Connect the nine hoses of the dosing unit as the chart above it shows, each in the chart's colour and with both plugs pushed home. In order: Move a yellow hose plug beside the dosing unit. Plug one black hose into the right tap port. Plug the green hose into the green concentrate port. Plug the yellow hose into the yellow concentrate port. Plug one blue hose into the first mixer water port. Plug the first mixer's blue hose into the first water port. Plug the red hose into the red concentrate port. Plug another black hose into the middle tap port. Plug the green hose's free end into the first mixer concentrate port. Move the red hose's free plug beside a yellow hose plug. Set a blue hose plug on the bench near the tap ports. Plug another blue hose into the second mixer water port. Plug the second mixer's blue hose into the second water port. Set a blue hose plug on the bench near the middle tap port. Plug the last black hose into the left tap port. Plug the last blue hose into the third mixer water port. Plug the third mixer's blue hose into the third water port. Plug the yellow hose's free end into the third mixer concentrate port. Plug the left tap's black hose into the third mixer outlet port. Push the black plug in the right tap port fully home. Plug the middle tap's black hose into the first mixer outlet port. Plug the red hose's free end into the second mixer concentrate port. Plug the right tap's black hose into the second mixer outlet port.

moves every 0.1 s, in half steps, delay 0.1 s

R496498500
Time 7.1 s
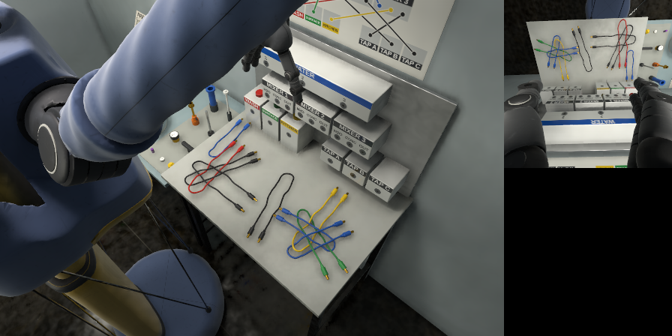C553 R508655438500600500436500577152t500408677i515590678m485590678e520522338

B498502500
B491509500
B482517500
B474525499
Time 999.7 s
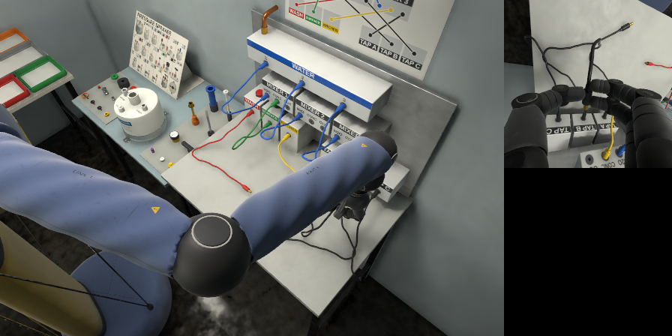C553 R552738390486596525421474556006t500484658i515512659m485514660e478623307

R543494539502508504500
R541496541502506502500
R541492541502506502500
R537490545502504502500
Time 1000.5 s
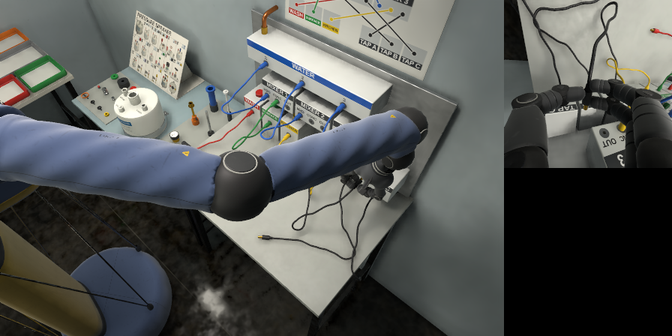C553 R570737408483594530427468560006t500484658i515512659m485514660e487625339

R503488556
R493488554
R485488546
R481490536
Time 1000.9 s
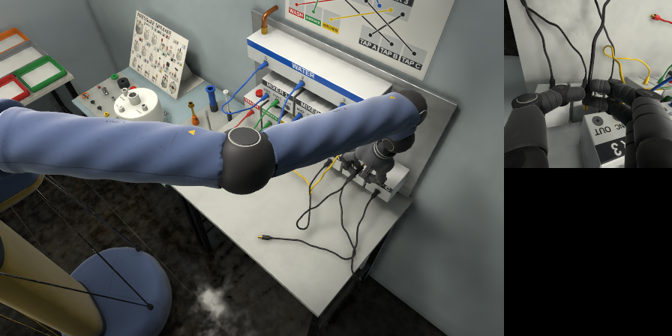C553 R573736420484594530427468560006t500484658i515512659m485514660e489625350

R483492526
R486494516
R490494508
hold
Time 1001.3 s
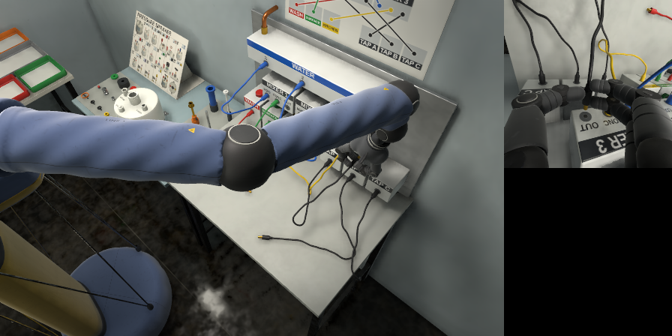C553 R570735426484594530427469560006t500484658i515512659m485514660e489625351

hold
R498496504500502500500
R500496506
R502498510500502500500e505496546
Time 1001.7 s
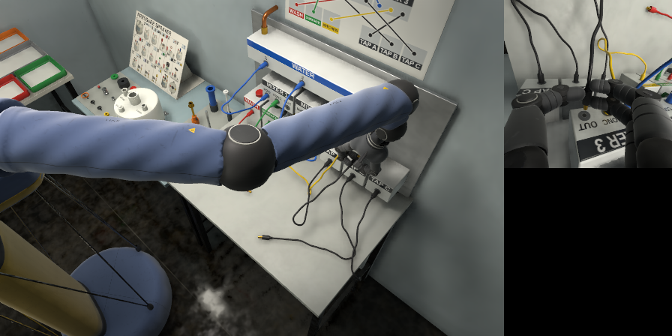C553 R570735427484594530427468561006t500484658i515512659m485514660e489625351

R502496512498502500500
R502494510498502500500
R500498504
R498498500
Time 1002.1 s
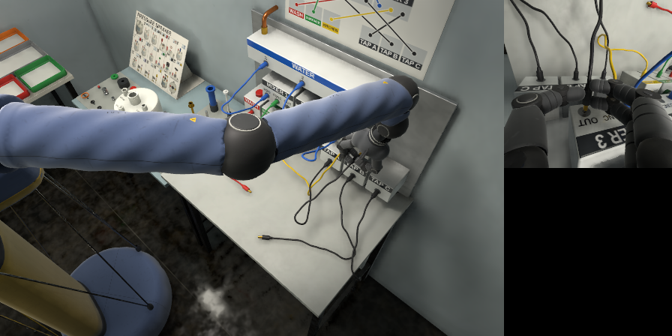C553 R572735429484594529428468562006t500484658i515512659m485514660e489624356

hold
hold
hold
hold
hold
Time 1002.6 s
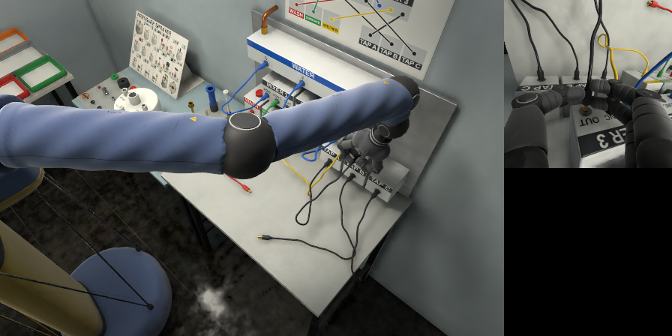C553 R572735429484594529428469562006t500484658i515512659m485514660e489624357

R494496500
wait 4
R490494498
hold
hold
hold
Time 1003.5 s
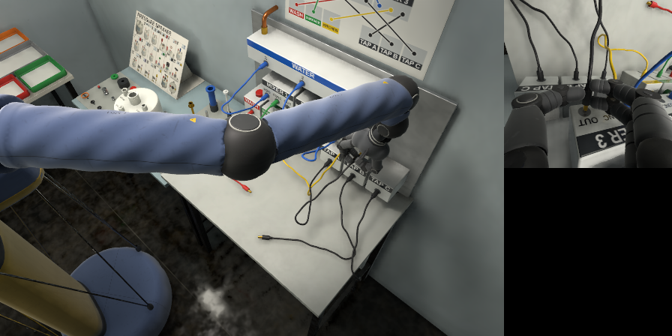C553 R572734429484594529428469562006t500484658i515512659m485514660e489624356

hold
R494498500498500502500
R496498500e503498548
R496498502496498504500
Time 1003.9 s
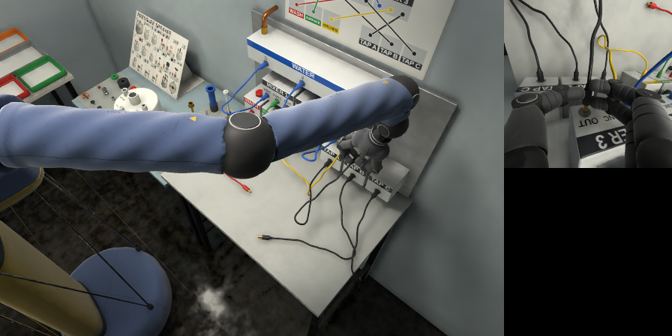C553 R572735429483594529429468562006t500484658i515512659m485514660e489624357

R496496500494496504500e500498580
R496496502
R496496500496498502500
hold
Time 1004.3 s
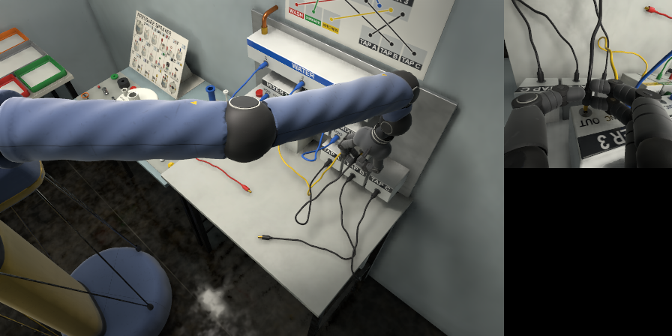C553 R573735429481595526428468562006t500484658i515512659m485514660e490622365

hold
hold
hold
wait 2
R490498498
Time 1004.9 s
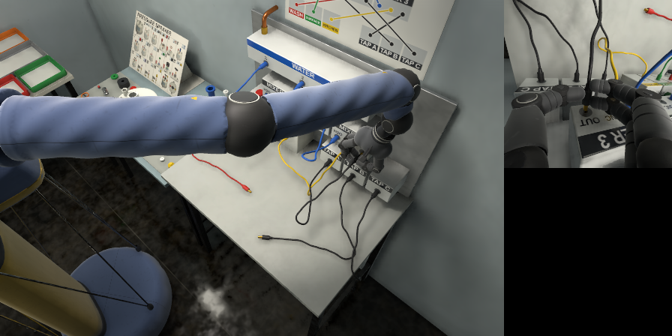C553 R573735429480595525428468562006t500484658i515512659m485514660e489622368

hold
hold
hold
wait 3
R492494500e499500528
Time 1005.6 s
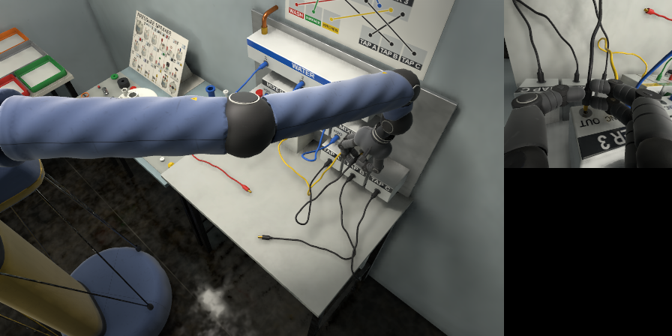C553 R572735429480595525428468562006t500484658i515512659m485514660e489622368

hold
R492492498
hold
hold
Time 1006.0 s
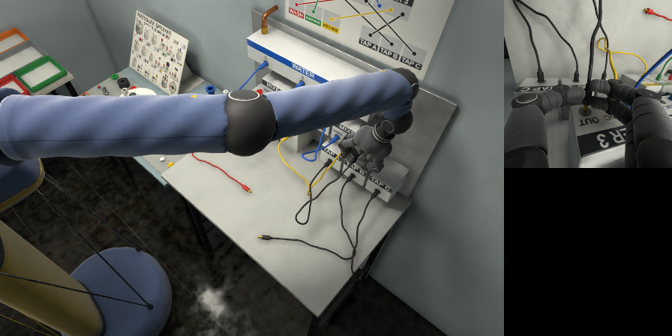C553 R572734429480595525428468562006t500484658i515512659m485514660e490620367

R492498500
hold
R492498500
R494498502e499504536
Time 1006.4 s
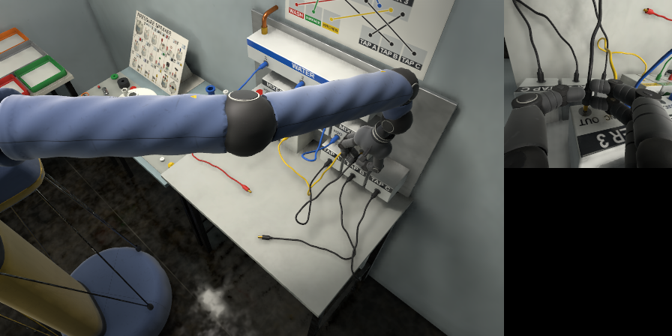C553 R572734429480595525428468562006t500484658i515512659m485514660e490620367

hold
R496496502
R496496500
R496496502
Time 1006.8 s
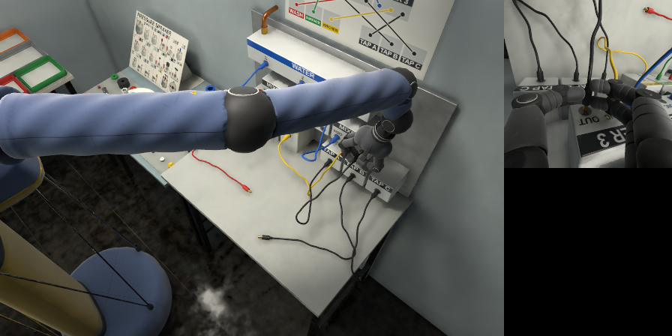C553 R573735430480595525428468562006t500484658i515512659m485514660e490619368

R496496502
R496498504
R494498504
R494496504
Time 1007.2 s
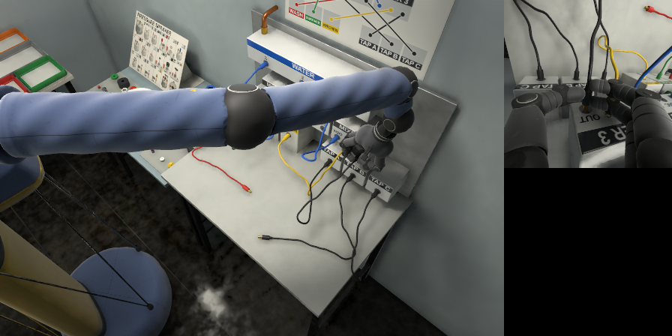C553 R574735430480595525428468562006t500484658i515512659m485514659e489619371

R496494504e495510544
R496494506
R498494506
R496496504
